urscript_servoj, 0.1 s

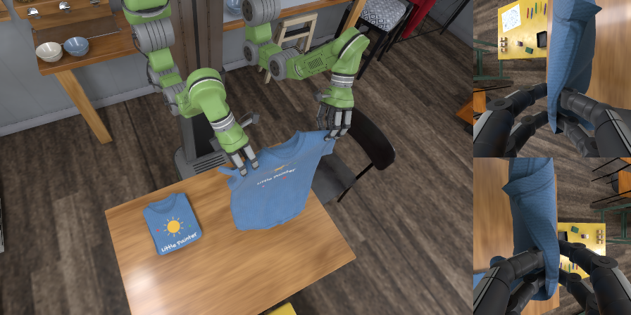R joints -4 9 84 52 75 -149 70, 593 -110 541, 49 25 -83, 86 0 51, 0, tips 18 -3 146, 18 10 149, -18 7 148, -18 -8 148. L joints 6 9 87 47 80 -150 64, 595 175 542, 49 -24 -84, -86 0 -50, 0, tips 19 5 147, 18 -10 149, -18 -9 148, -18 5 147. Torso joints 816. Base. Camera 882 -327 1205, -43 27 -86, 43 90 6
servoj([-0.0620, 0.1591, 1.4586, 0.9080, 1.3088, -2.6028, 1.2184]) # right
rq_move(255) # right
set_thumb([0.018, -0.003, 0.146]) # right
set_index([0.018, 0.010, 0.149]) # right
set_middle([-0.018, 0.007, 0.148]) # right
set_ring([-0.018, -0.008, 0.148]) # right
servoj([0.0973, 0.1535, 1.5151, 0.8276, 1.3952, -2.6119, 1.1172]) # left
rq_move(255) # left
set_thumb([0.019, 0.005, 0.147]) # left
set_index([0.018, -0.010, 0.149]) # left
set_middle([-0.018, -0.009, 0.148]) # left
set_ring([-0.018, 0.005, 0.147]) # left
set_torso([0.816])
set_base([0.000, 0.000, 0.0000])

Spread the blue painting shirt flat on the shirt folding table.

servoj([-0.0646, 0.0962, 1.4626, 0.9090, 1.3023, -2.5980, 1.2147]) # right
set_thumb([0.018, 0.025, 0.128]) # right
set_index([0.018, -0.033, 0.119]) # right
set_middle([-0.018, -0.034, 0.119]) # right
set_ring([-0.018, 0.033, 0.119]) # right
servoj([0.0994, 0.0811, 1.5144, 0.8460, 1.3839, -2.5998, 1.1034]) # left
rq_move(254) # left
set_thumb([0.019, -0.024, 0.129]) # left
set_index([0.018, 0.034, 0.119]) # left
set_middle([-0.018, 0.031, 0.120]) # left
set_ring([-0.018, -0.033, 0.119]) # left
set_base([0.002, 0.000, 0.0001])
